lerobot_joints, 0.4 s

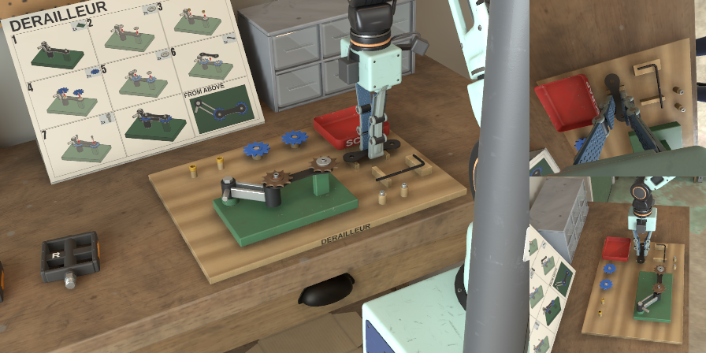R joints 9 33 -3 103 3 44 77, 515 -92 922, 0 0 -100, -100 0 0, 15. Torso joints 375. Base. Camera -425 452 1555, 79 -29 -53, -40 -91 -9
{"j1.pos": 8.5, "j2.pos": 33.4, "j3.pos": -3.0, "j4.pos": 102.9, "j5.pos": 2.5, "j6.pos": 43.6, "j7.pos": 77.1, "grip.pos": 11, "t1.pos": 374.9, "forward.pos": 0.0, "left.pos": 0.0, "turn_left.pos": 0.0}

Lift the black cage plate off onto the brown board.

{"j1.pos": 8.6, "j2.pos": 33.5, "j3.pos": -2.9, "j4.pos": 103.0, "j5.pos": 2.5, "j6.pos": 43.5, "j7.pos": 77.1, "grip.pos": 20, "t1.pos": 374.8, "forward.pos": 0.0, "left.pos": -0.1, "turn_left.pos": 0.0}
